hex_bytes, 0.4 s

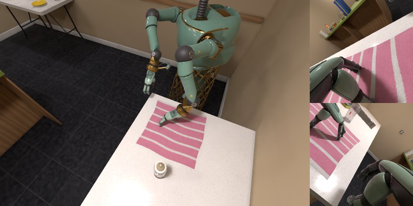R -30 646 548, 0 100 -1, -49 -1 -87, 43, tips 13 12 104, 18 68 105, 3 67 105. L 78 703 363, -1 100 0, 96 1 27, 81, tips 13 10 103, 18 -89 104, 3 -90 105. Camera 714, 0 82 57, 100 0 0

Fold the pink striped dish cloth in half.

7F881680A80080080177C8008008008008008008008008007F97EF7E9800800801000800800800800800800800800800
